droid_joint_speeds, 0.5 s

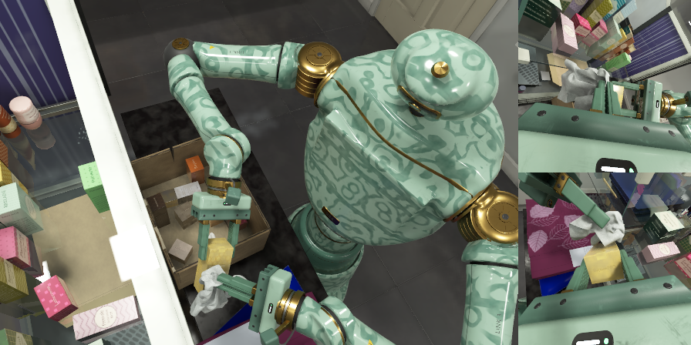R joints 87 52 -81 130 69 -59 -148, 477 -77 425, 57 58 -58, 82 -43 37, 51. L joints 74 40 -72 113 78 -32 59, 508 -16 451, 39 -87 -30, -58 -49 65, 3. Torso joints 364. Base. Camera 633 102 1171, -40 -31 -86, -74 66 11

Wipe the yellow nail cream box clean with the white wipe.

[0.00, 0.00, 0.00, 0.00, 0.00, 0.00, 0.00, 0.63, -0.10, -0.16, -0.01, -0.10, -0.21, 0.00, 0.06, 0.95, 0.000, 0.000, 0.000, 0.000]
